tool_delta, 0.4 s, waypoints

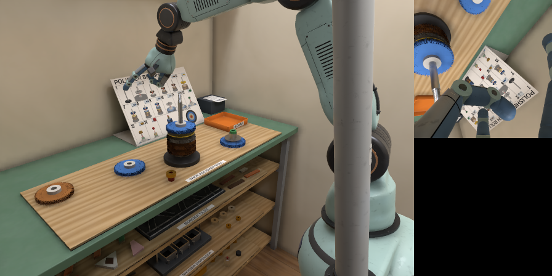R -177 242 948, -35 89 29, -69 -46 56, 115, tips 0 28 100, 73 42 146, -73 42 146. Base. Camera 535, 0 40 92, 100 0 0

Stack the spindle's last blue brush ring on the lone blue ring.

R402453471500496507499t500500501i500500500m500499500 B500500500
